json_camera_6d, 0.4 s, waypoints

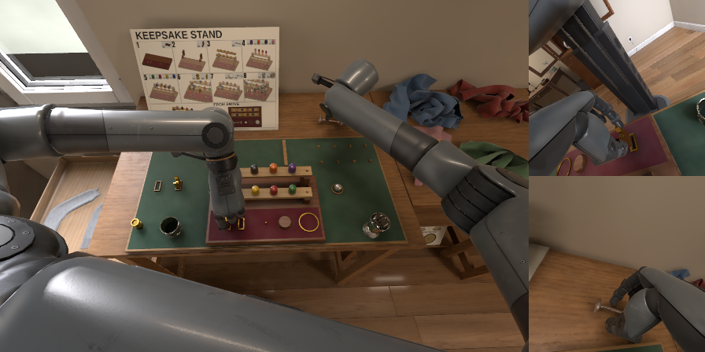R 209 -201 783, -16 52 84, 42 -73 54, 9, tips 17 28 123, 25 64 125, 6 44 75, -13 40 67. L -89 96 589, 0 53 85, -24 -82 52, 9, tips 16 -30 123, 25 -64 124, 6 -45 64, -14 -42 57. Base. Head 14 58. Camera 636, 0 -53 -85
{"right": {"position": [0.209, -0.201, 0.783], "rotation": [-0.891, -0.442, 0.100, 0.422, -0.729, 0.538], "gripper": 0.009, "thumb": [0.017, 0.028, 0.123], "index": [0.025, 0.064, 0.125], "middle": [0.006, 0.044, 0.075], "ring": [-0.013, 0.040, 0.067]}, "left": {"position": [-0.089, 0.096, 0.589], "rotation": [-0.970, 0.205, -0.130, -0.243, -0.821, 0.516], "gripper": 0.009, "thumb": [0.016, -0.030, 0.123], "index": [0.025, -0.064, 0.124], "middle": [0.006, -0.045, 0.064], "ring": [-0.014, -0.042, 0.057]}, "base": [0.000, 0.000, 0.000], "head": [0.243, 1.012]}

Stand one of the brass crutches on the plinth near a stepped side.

{"right": {"position": [0.233, -0.214, 0.810], "rotation": [-0.819, -0.559, 0.128, 0.538, -0.672, 0.510], "gripper": 0.010, "thumb": [0.017, 0.029, 0.124], "index": [0.025, 0.064, 0.125], "middle": [0.006, 0.043, 0.075], "ring": [-0.013, 0.040, 0.067]}, "left": {"position": [-0.089, 0.096, 0.588], "rotation": [-0.970, 0.205, -0.130, -0.243, -0.821, 0.517], "gripper": 0.000, "thumb": [0.018, -0.039, 0.121], "index": [0.024, -0.056, 0.122], "middle": [0.006, -0.045, 0.064], "ring": [-0.013, -0.043, 0.057]}, "base": [0.000, 0.000, 0.000], "head": [0.242, 1.012]}
